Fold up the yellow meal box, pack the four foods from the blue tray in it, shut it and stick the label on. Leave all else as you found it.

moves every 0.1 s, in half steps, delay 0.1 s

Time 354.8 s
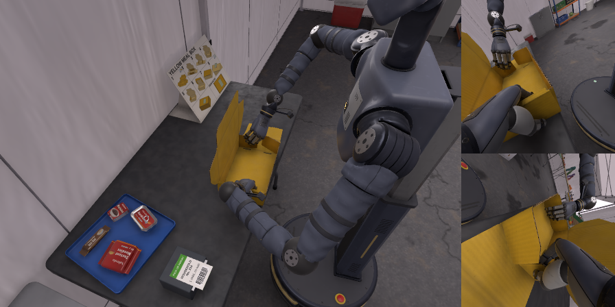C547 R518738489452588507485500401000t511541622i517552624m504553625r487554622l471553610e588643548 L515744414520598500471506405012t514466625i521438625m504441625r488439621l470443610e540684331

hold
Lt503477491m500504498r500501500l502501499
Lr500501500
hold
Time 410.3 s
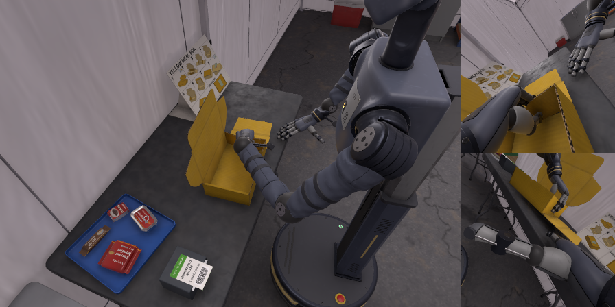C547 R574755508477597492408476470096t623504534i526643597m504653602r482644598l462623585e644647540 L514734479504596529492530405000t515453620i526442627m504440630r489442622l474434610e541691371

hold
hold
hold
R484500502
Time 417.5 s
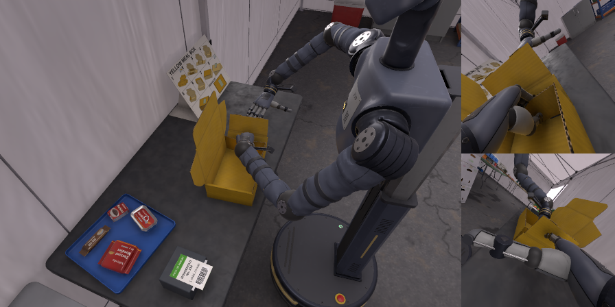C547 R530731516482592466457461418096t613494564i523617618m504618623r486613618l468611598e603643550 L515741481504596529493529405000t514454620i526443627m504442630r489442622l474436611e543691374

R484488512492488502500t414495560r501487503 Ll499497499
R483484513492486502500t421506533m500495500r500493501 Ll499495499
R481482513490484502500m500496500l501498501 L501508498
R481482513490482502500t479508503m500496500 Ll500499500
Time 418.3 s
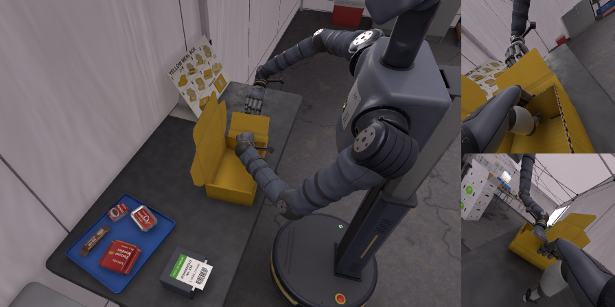C547 R524724520486586452476450417082t515499625i521594626m504598626r487598622l472598605e592648547 L515741481504596529493529405000t514454620i526443627m504441630r489442622l474434611e543691374

R497496503498498500500t500511500 L501508498
Rt500488498i500507499m500501500
Rt500485498m500503500
Rm500503499
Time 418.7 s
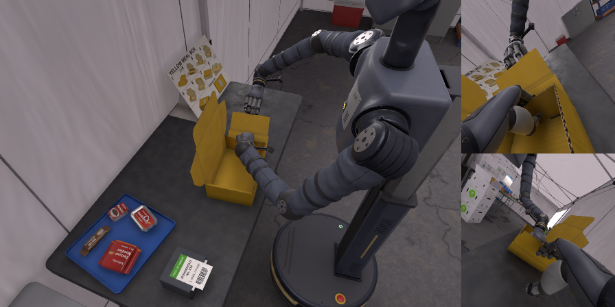C547 R524723521487586450478448417073t515506626i521592626m504595626r487598622l472598605e590648546 L515741481504596529493529405000t514454620i526443627m504441630r489442622l474434610e543691374

Rt500495499
Rm500502499
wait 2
L501508498t501494498i499502500m500504499
L502506501t500499500i500499500m500501500
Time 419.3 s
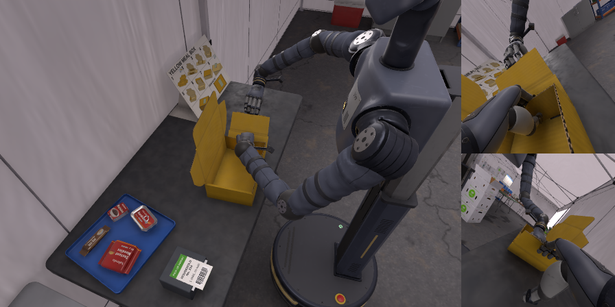C547 R524723521487586450478449417085t515497624i521596626m504597625r487598622l472598605e590648546 L515741481504596529493529405000t514454620i526443627m504441630r489442622l474434610e543691374

L503494503t500502500i500499500m500499500r500498500l500498500
Rm500501501 L500478502t500503500i501497500m500497499r500497500l500497500
Rm499500501 L499452502t500503500i501496500m501496499r500495500l500495500
L498430500t501508501i500492499m501492498r500494500l500494499
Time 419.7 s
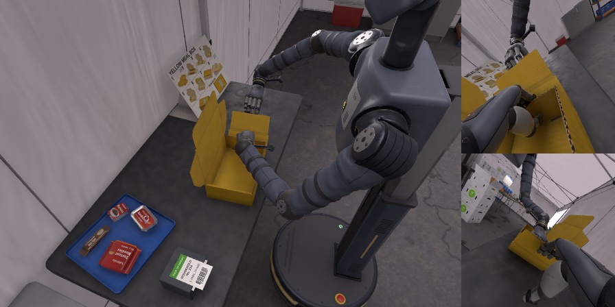C547 R524723521487586450478448417085t515497624i521596626m504598626r487598622l472598605e590648546 L515736481504596529493530405005t513459621i527438628m504438629r489439622l474431610e542691373

L500430498500502500500t502512503i497496499m500495498r499497500l499497499
Rm500499500 L498440492500504500500t502515503i496500498m500499497r499500499l499501499
L496458468496512501500t501509503m500503498l498505500
L494476444494520501500t500501501i497503499m500503498l499506500
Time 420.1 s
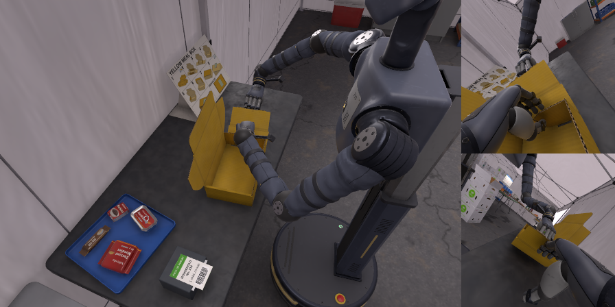C547 R524723521487586450478448417085t515497624i521596626m503597626r487598622l472598605e590648546 L515723480504596529490529405021t515471624i523436626m504435627r488436622l474429609e539689371

R500500498 L494488425494522501500t500496500
L495496415492522502500m500501499
L500508418490514502500
L504518425488504503500l500501500
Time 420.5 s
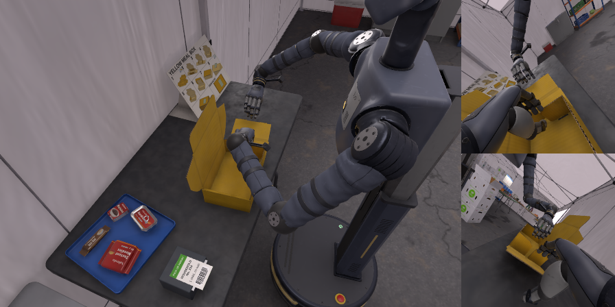C547 R524723521487586450478449417085t515497624i521596626m503597626r487598622l472598605e590648546 L513721463506597523475524406017t515469624i521438625m504437625r488437621l473434610e534687360

L507532428486500501500
L507542430486500501500
L506550443488500503500
L504554458488500503500
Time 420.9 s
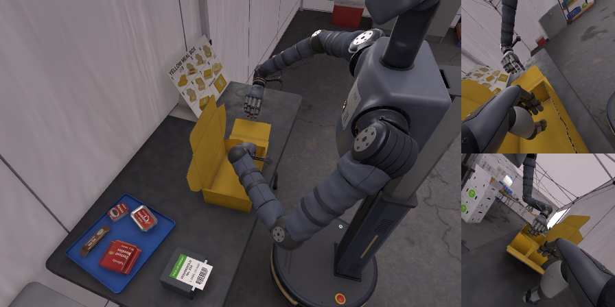C547 R524723521487586450478449417085t515497624i521596626m503597626r487598622l472598605e590648546 L514730446504599513474513404016t515469624i521438625m504437625r488437621l473435610e537687346

L503556470490502502500
L503558479492500502500
L502552485494500501500
L500540492496500501500
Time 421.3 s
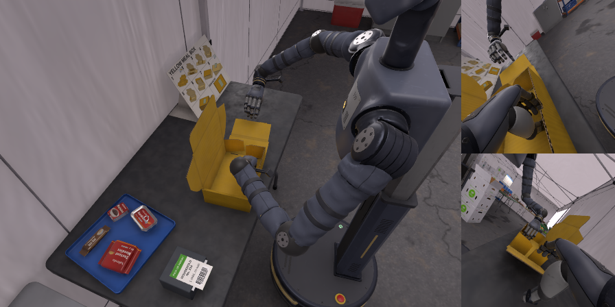C547 R524724521487586450478449417085t515497624i521596626m503597626r487598622l472598605e590648546 L515741441502600507474507404016t515469624i521438625m504437625r488437621l473435610e539688345

L500520498
L501510498
hold
hold
Lt499501501
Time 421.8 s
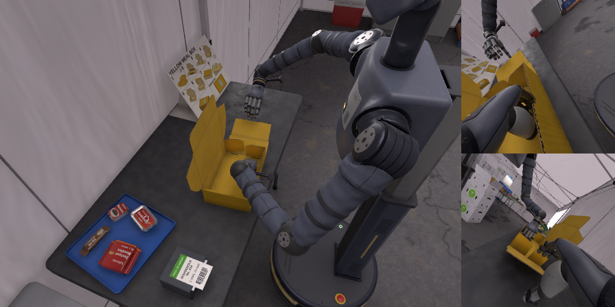C547 R524723521487586450478449417085t515497624i521596626m503597626r487598622l472598605e590648546 L515744440502600506474506404016t515468624i521438625m504437625r488437621l473435610e539688345

L500512500
hold
L502516500
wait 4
Lt498502501
hold
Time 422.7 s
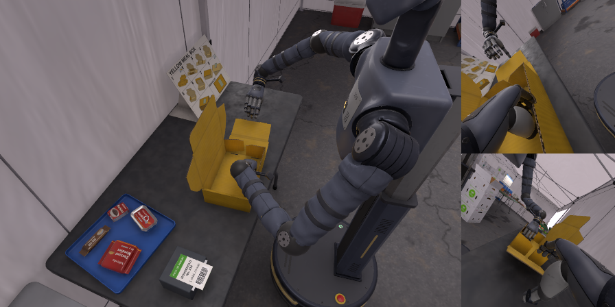C547 R524723521487586450478449417085t515497624i521596626m503597626r487598622l472598605e590648546 L515744440501600506474506404016t515468624i521438625m504437625r488437621l473435610e539688345

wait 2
R500502506 L500502500
R500506510 L500486500
R504508516 L496470507510500498500
R506508517500502502500 L491458515519502495500t500500499
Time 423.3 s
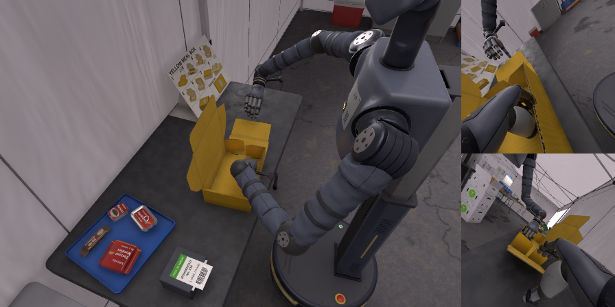C547 R524724522487586450478449417085t515497624i521596626m503597626r487598622l472598605e590649546 L515743440502600505474506404017t514469625i521438625m504437625r488437621l473435610e539688345

R509508518 L484460529523502494500t501499499
R511510518500502500500 L478466545523502494500
R508510516 L479478549517502496500
R503508514 L481486540514500497500
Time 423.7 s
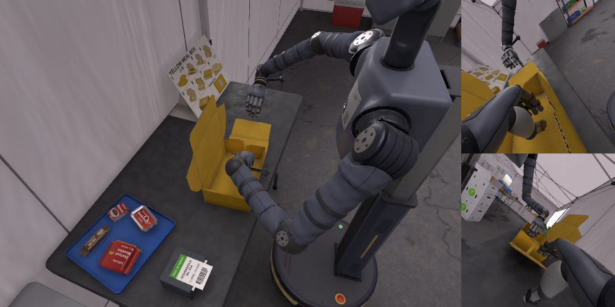C547 R526726526486586450477448417085t515497624i521596626m503597626r487598622l472598605e590650545 L512735447506598521473522406016t515469624i521438625m504437625r488437621l473435610e538688347

R502504508 L489494523
hold
hold
hold
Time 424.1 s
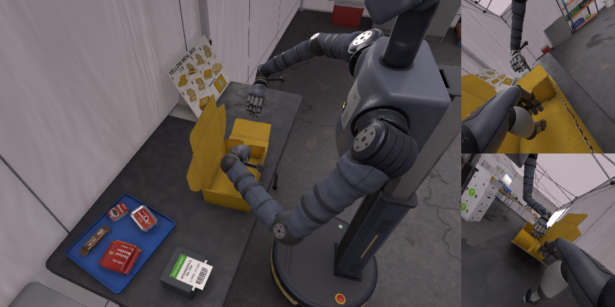C547 R526727528486586450477448418085t515497624i521596626m503597626r487598622l472598605e589651545 L509733453508596526474528408016t515469624i521438625m504437625r488437621l473435610e537688352

R498504500t500504500i500497500m501497500r500496500l500487504 L498496509504500499500t500505500i500495500m500496500r500495500l500495500
R498508500t500512500i500489500m501489500r500488500l500479504 L494490518506500499500t500513500i500487500m500487500r500487500l500489500
R500514500m500489500r500488500 L492488527508500498500t500521500i500480500m500484500r500480500l500481500
R500516498t500511500i500490500m500489500r500488500l500494500 L492488535510500498500t500525500i500475500m500479501r500475500l499479499
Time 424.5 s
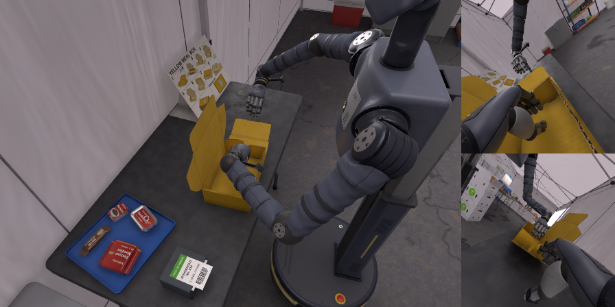C547 R526728528486586450477448418076t515501625i521592626m504593626r487593622l472586609e589652544 L509732455508595529474530408026t515473624i521433625m504433625r488432621l473431610e537688353

R500520500t500510500i500490500m500488500r500488500l500498500 L491492539512500497500t500527500i500474500m500477501r500481501l500479496
R500522500t500510500i500489500m500489500r500494500 L492496543514500497500t500524499i500476499m500474500r500476500l501484495
R500522500t500508500i500496500m500494500r500495500 L493500545512500497500m500481499l500488495
R500522500t500503500i500496500m500497500r500497500 L495504545512500497500l499491496
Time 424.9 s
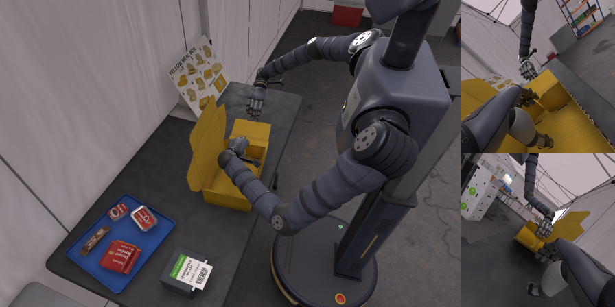C547 R526732528486586450477448418048t515515625i521578626m504578626r487578622l472578609e586655542 L507730464511592537474538411088t515505625i521401626m504404626r488404623l473404607e536688361

R500522500t500500499i500497500 L495514538510500498500
R500522500t500504499i500494499m500497499 L495526528508500498500
R500520500t500501500i500499500m500499500 L495532514l500498499
R500518500i500501500 L499534502
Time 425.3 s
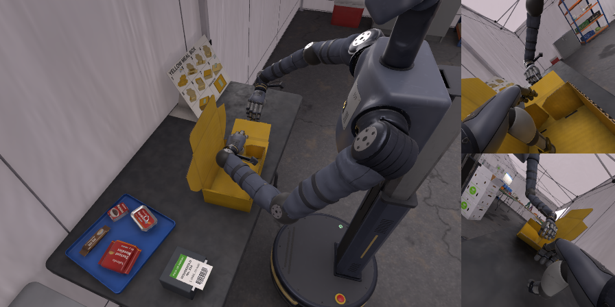C547 R526737528486586450477448418040t515518624i521573626m504574626r487575622l472578609e583659539 L506733472513589543475545414096t515512623i521394624m504394625r488393622l472397603e537688370

R500514500m500501500 L501532498
R500510500 L501526498
L501516498
R498502500 L501518498
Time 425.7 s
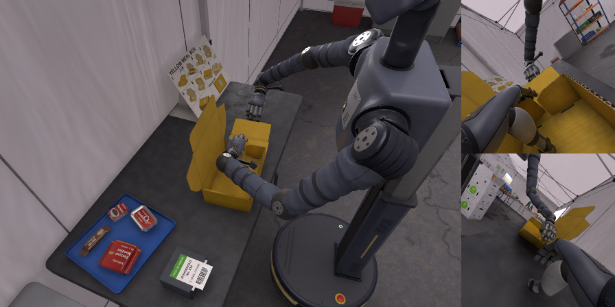C547 R526740528486586450477448418040t515519624i521574626m504574625r487575622l472578609e580662536 L506738473513589544475545414096t515512623i521394624m504394625r488393622l472396602e538688373

R496502501
Lt500501500
hold
hold
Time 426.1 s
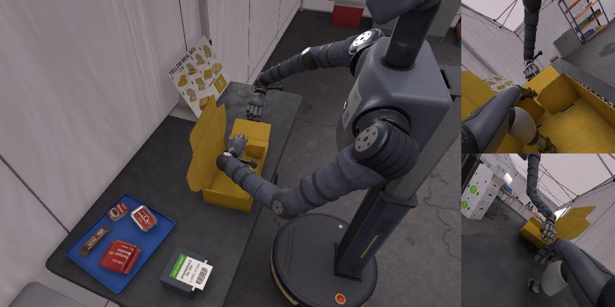C547 R526740528486586450477448418040t515519624i521574626m504574625r487575622l472578609e580662536 L506738473512590542475544414096t515512623i521394624m504394625r488393622l472396602e538688373

hold
R496502501
Lt499502499
hold
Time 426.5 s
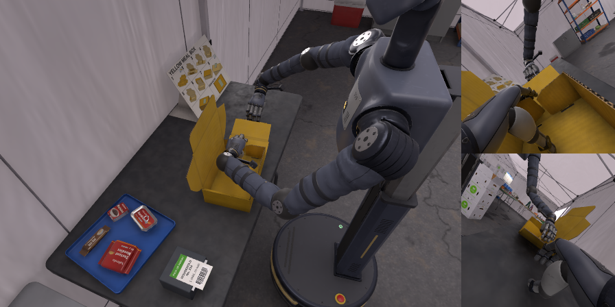C547 R526740528486586450477448418040t515519624i521574626m504574625r487575622l472578609e580662536 L506739473512590542475544414096t516511623i521394624m504394625r488393622l472395602e538688373

hold
hold
Lt499503499
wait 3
L501514496
hold
hold
Lt499503498
hold
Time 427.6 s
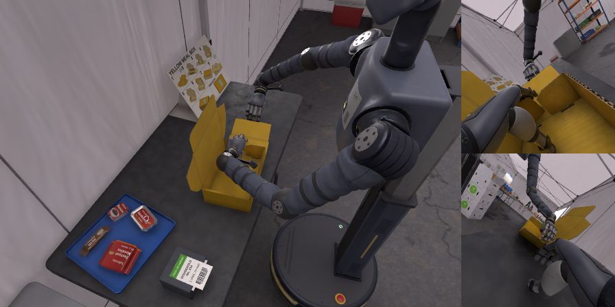C547 R526740528486586450477448418040t515519624i521574626m504574625r487575622l472578609e580662535 L506739473512590543475544414096t515512623i521394624m504394625r488393622l472395602e538688373

hold
Lt499505498
Lt499505498
hold
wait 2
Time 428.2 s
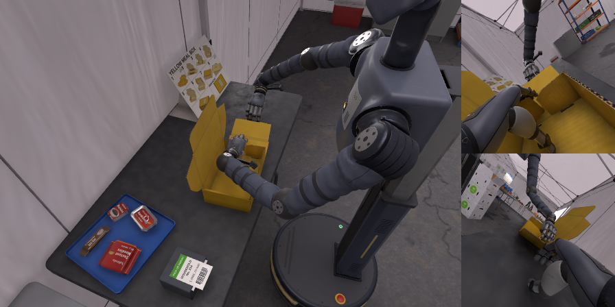C547 R526740528486586450477448418040t515519624i521574626m504574625r487575622l472578609e580662535 L506739473512589543475545414096t515511622i521394624m504394625r488393622l472396602e538688373

hold
hold
hold
hold
Ll500501501
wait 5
Lt500495501i500506501m500513501r500507501l499506503
Li500509502m499514501r499514503
Li500509502m500514501r499514503
Lt500498500i500509501m500514499r500514501l499502502
Lt500500501m500513499
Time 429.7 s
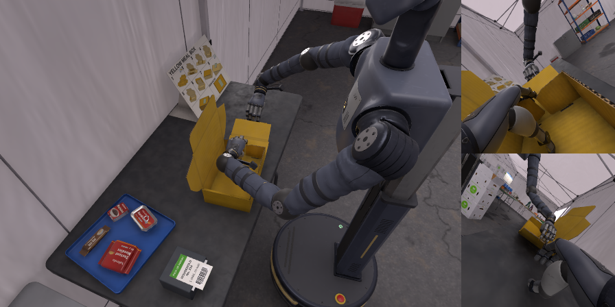C547 R526740528486586450477448418040t515519624i521574626m504574625r487575622l472578609e580662535 L506739473512589543475545414087t515509623i521403626m504409626r487407625l471400604e538689373

Lt500501500i500505500m500511499r500507499l500501501
Lt499501500i500505500r500506499
hold
Li500505500r500505499l500501501
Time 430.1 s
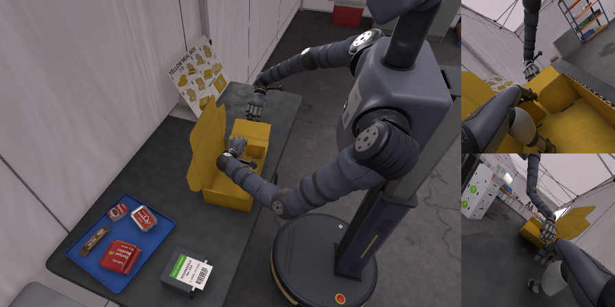C547 R526740528486586450477448417040t515519624i521574626m504574625r487575622l472578609e580662535 L506738473512590543475545414081t515511623i521410626m504421625r487416624l471401605e538688373

Li500504499r500504498
Ll500502501
hold
Ll499500500
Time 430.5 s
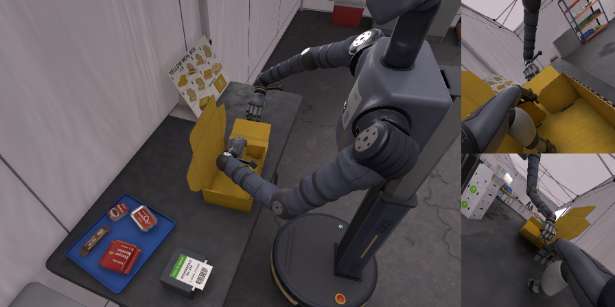C547 R526740528486586450477448418040t515519624i521574626m504574625r487575622l472578609e580662535 L506738473512590542475544414078t516512623i521416625m504422625r487421622l472402606e538688373

hold
R497500495
R494498485
R492496477
